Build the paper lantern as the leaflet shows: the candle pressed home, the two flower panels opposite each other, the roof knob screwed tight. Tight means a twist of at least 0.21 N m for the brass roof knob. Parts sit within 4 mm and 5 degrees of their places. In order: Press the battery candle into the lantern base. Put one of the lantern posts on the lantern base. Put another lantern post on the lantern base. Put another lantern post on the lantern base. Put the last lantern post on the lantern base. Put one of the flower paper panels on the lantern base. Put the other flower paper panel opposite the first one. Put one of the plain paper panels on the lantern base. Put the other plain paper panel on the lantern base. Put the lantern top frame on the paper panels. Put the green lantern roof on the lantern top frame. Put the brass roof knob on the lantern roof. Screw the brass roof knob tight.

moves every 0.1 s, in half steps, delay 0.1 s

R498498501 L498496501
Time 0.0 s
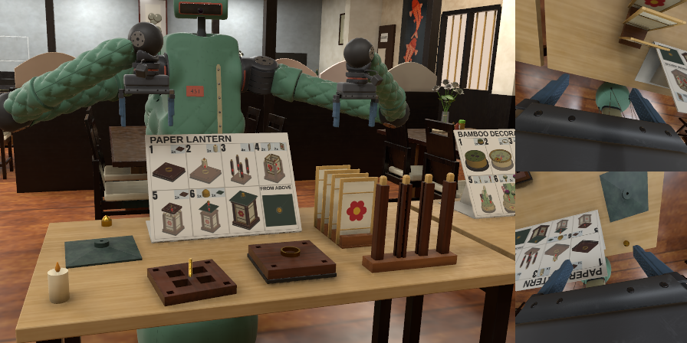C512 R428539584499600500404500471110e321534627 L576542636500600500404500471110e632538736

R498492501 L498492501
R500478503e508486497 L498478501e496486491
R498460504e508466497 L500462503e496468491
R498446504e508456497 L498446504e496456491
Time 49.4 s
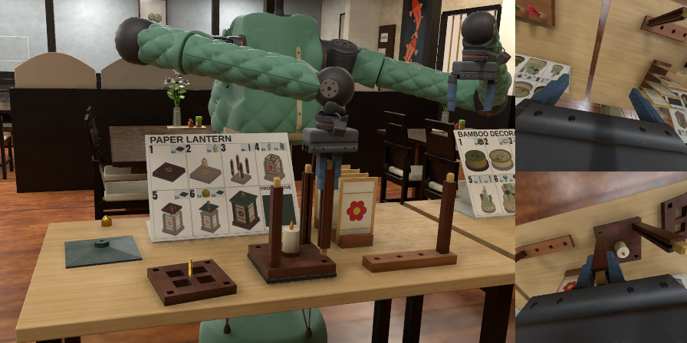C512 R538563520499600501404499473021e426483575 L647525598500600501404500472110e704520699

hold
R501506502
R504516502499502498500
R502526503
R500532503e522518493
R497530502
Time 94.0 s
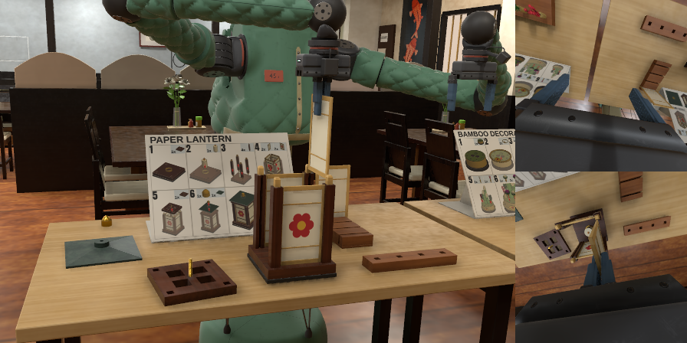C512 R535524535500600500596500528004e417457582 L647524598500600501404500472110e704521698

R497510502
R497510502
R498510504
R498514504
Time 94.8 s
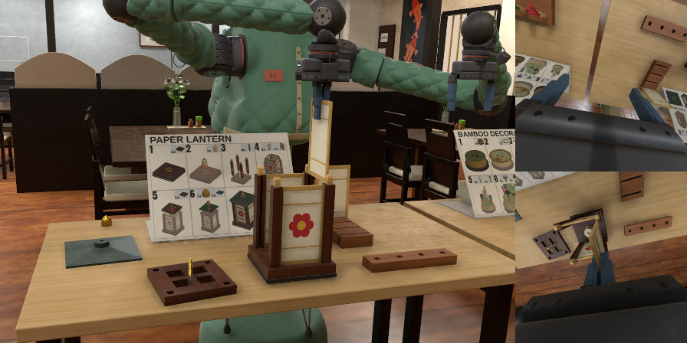C512 R535526535500600500596500528004e417458581 L647525599500600501404500472110e703521698

R497476502
R498460504
R496460505
R495470504
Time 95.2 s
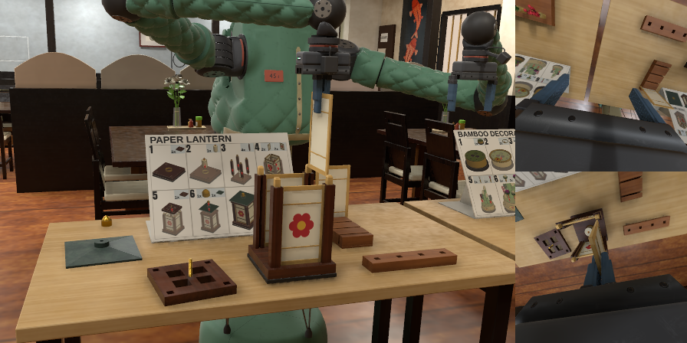C512 R535522535500600500596500528004e416457582 L647525598500600501404500472110e704521698

R495482504
hold
hold
hold
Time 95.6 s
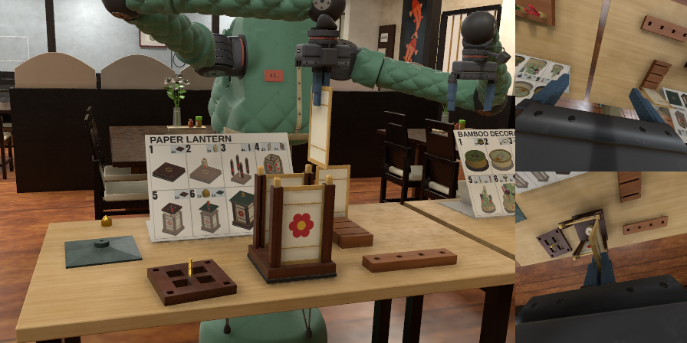C512 R534519535500600500596500528004e416455582 L647524599500600501404500472110e704520699

R497508500
R499516498
R499524498e516512491
R498524501
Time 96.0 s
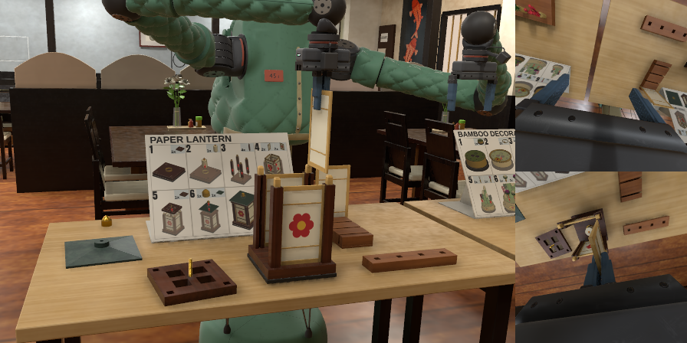C512 R535521535500600500596500528004e416456582 L647524599500600501404500472110e704520699

R497520502
R497514502
R497510500
R497510500
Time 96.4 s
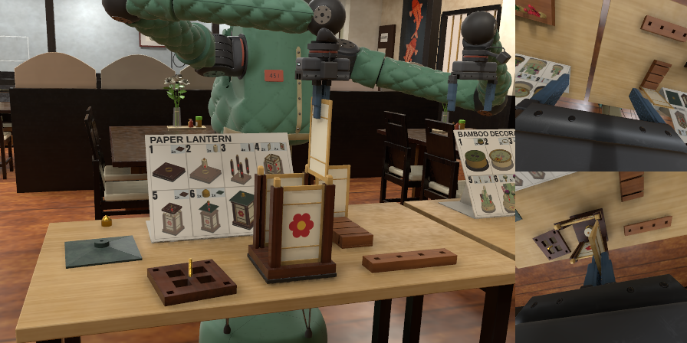C512 R535526535500600500596500528004e416458582 L647525598500600501404500472110e704520699

R498510501
R497514502
hold
hold
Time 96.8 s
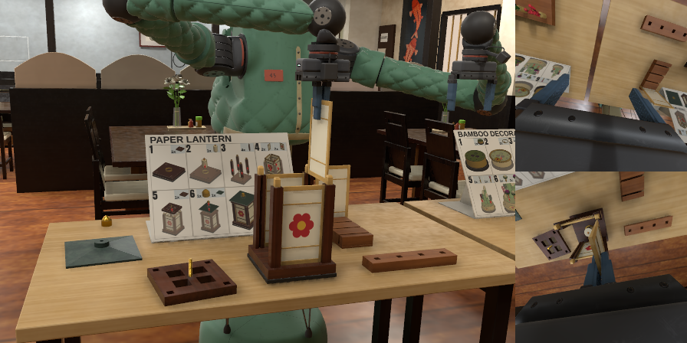C512 R535526535500600500596500528004e417458581 L647524599500600500404500472110e704520699

R497506502
R497494502
R498478501
R500460503
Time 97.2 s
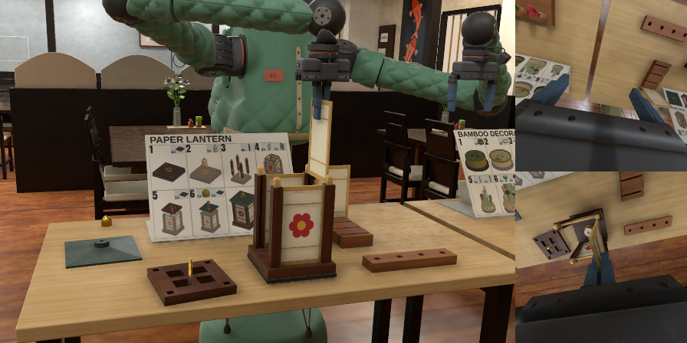C512 R535526534500600500596500528004e417458581 L647525598500600501404500472110e703521698

R496458505
R496466505
R495482504
hold
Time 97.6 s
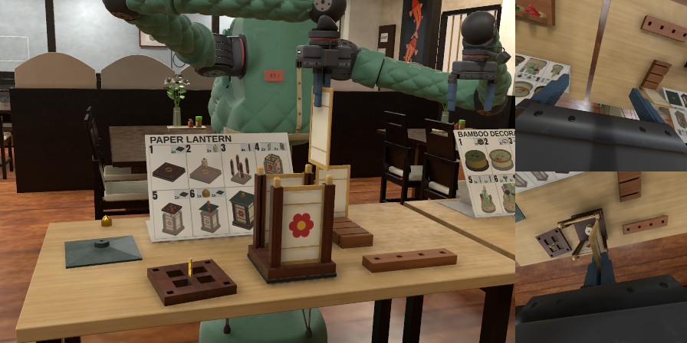C512 R535519535500600500596500528004e416456582 L647524599500600500404500472110e704520699

hold
hold
R500506503
R501514502
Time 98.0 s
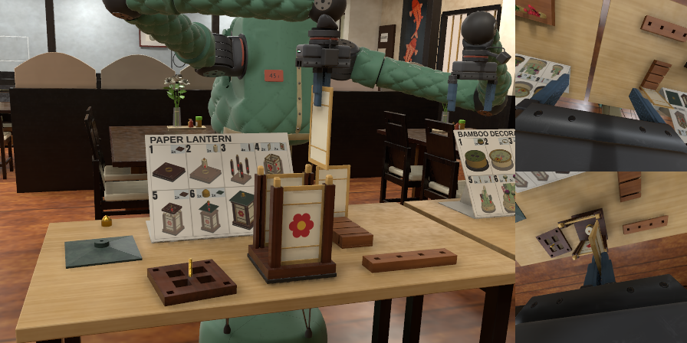C512 R535519534500600500596500528004e416455582 L647525598500600501404500472110e704520699

R501524502
R497526500
R496522501
R498516501e517508492
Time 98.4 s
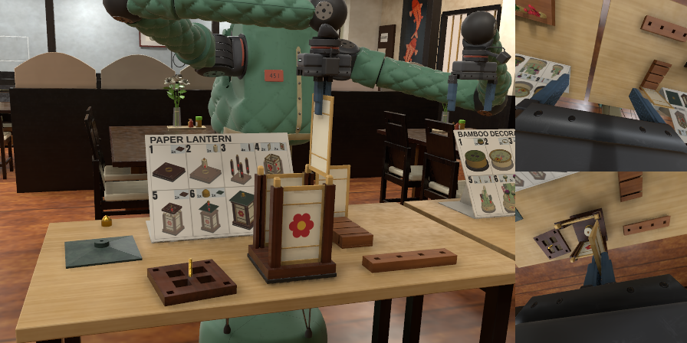C512 R535524534500600500596500528004e417458581 L647525599500600501404500472110e704520699

R500512503
R498510504
R497508502
R496508501
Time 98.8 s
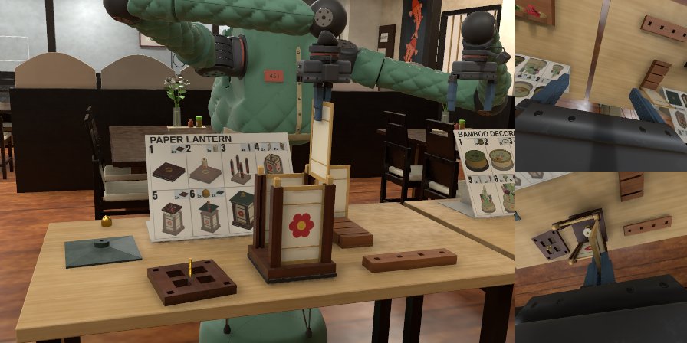C512 R535527535500600500596500528004e417458581 L647525599500600501404500472110e704521699

hold
hold
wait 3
R498510501
R498526501
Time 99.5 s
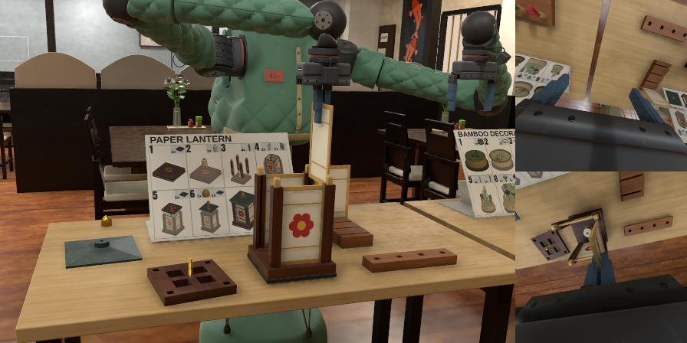C512 R535528534500600500596500528004e417459581 L647525599500600501404500472110e704521699

R497550502
R495568504
R498582504
R500584503499500498500e521542485
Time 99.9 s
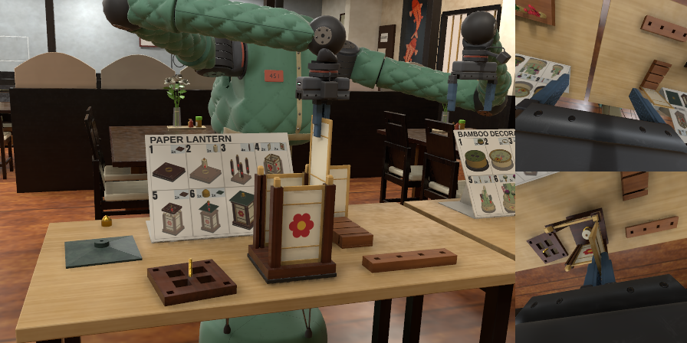C512 R535538535500600500596500528004e417464580 L647525599500600501404500472110e704521698

R500584503
R495586504
R495580504
R496570501
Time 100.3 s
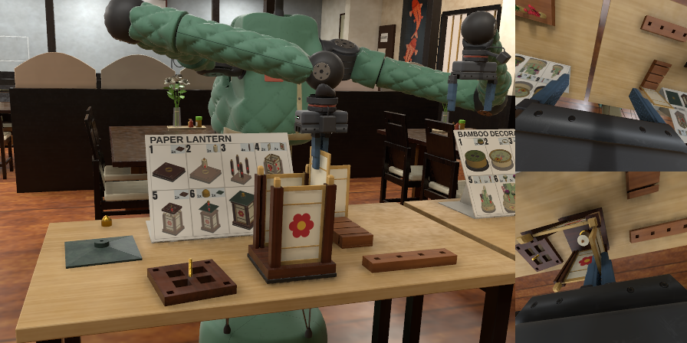C512 R535557535500600500596500528004e419472578 L647525599500600501404500472110e704520699

R497552500
R498536501
R497526502
R497520502e520512493
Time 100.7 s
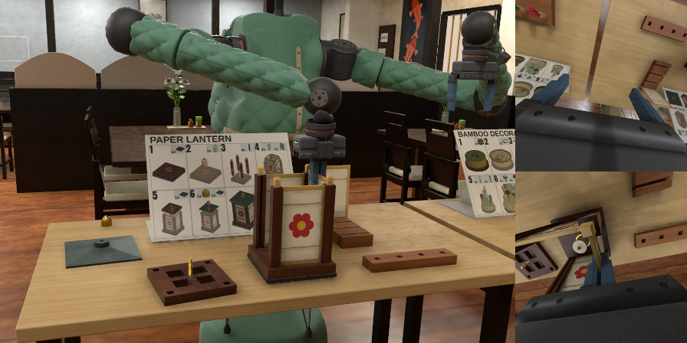C512 R535569535501600500596499528004e420478577 L647525598500600501404500472110e704520699

Re514508495
R498506501
hold
hold
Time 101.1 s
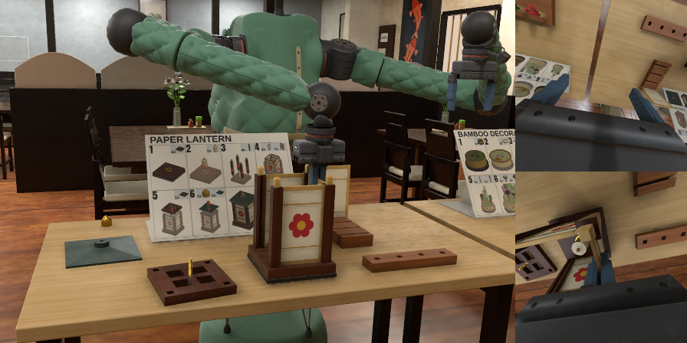C512 R535571535501600500596500528004e420478577 L647524599500600500404500472110e704520699

R496506501500500500526
hold
hold
R500496503
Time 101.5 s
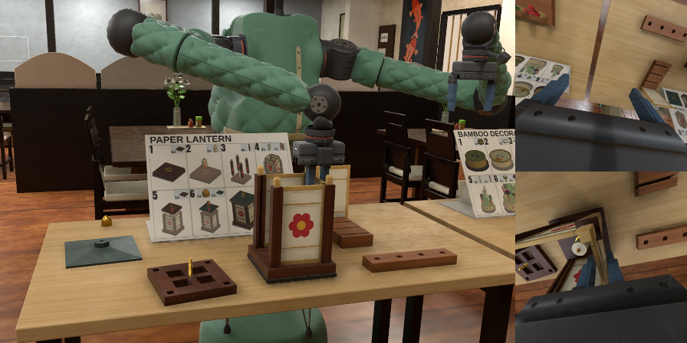C512 R535573535500600500596500528030e420479577 L647525598500600501404500472110e703520698

R500492503
R498482501
R498468501
R498442501
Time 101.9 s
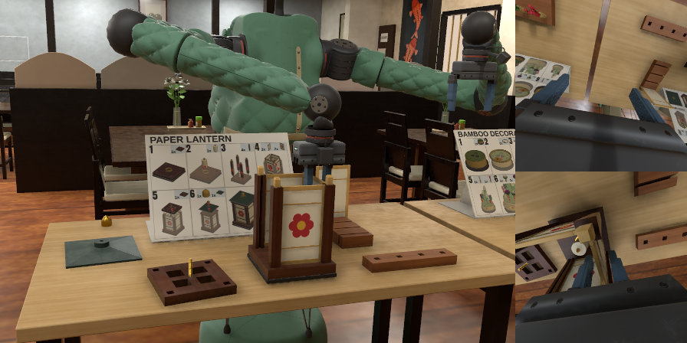C512 R535572535500600500596500528030e420478577 L647524599500600501404500472110e704520699

R497420502
R501414512500492500500e507466502
R507426527500484500500
R515450544500474500500
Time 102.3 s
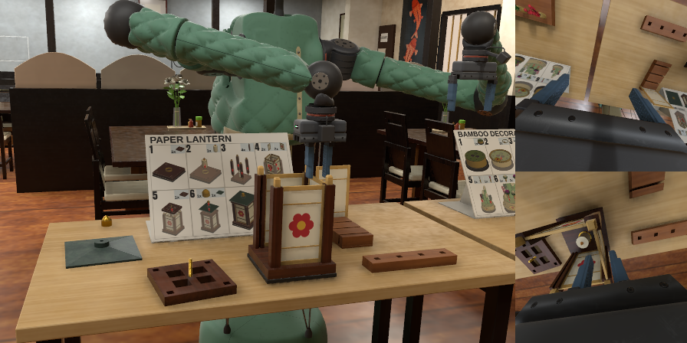C512 R535558535500600500596500530030e419472578 L646525598500600501404500472110e704520699

R517478557500466500500
R520494565500460500500
R522500563500460500500
R522502563500460500500
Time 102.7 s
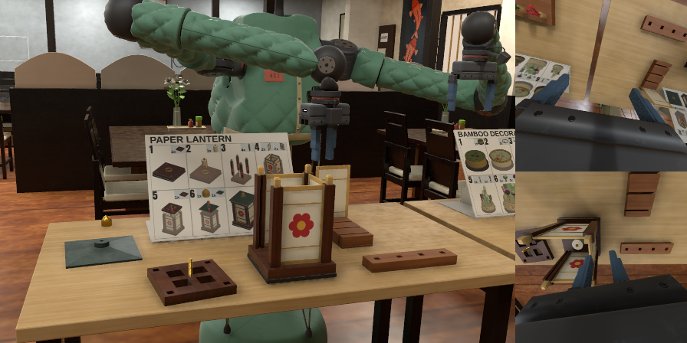C512 R539551546501600499586500551030e419469578 L647525599500600501404500472110e704520699

R519504563500462500500e524504492
R518506564500460500500e524504492
R513506565502460499500e520508493
R512506566502462499500
